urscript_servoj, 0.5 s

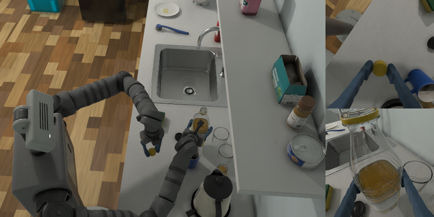R joints 59 10 -51 80 -146 59 -14, 721 120 128, 57 67 -47, 77 -64 0, 88. L joints 86 23 -74 107 -138 133 137, 452 39 132, 0 0 -100, 98 21 0, 35. Camera 276 -660 1338, 19 60 -78, 96 -26 3
servoj([1.0358, 0.1682, -0.8845, 1.3927, -2.5526, 1.0359, -0.2494]) # right
rq_move(74) # right
servoj([1.5081, 0.3977, -1.2832, 1.8758, -2.4081, 2.3271, 2.3987]) # left
rq_move(184) # left

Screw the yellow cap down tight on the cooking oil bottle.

servoj([1.0448, 0.3168, -0.8743, 1.6283, -2.2482, 1.1545, -0.4942]) # right
rq_move(94) # right
servoj([1.8035, 0.3818, -1.2753, 1.6165, -2.3245, 2.5203, 2.4775]) # left
rq_move(203) # left
